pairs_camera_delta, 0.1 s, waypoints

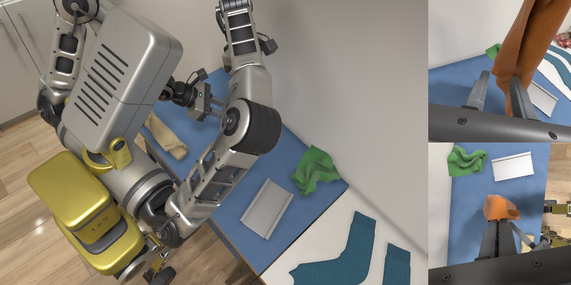R 91 -150 772, 21 67 71, -53 69 -49, 2. L 41 -96 902, 86 27 42, -1 85 -52, 31. Base. Camera 1789, 11 -52 -85

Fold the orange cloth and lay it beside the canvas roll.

R: position x=+0 y=+0 z=+0 rotation rx=+0.0 ry=+0.0 rz=-0.1 grip=-2 | L: position x=+0 y=+3 z=+0 rotation rx=+4.3 ry=+1.2 rz=+2.0 | base forward=+0 left=+0 turn_left=+0.0
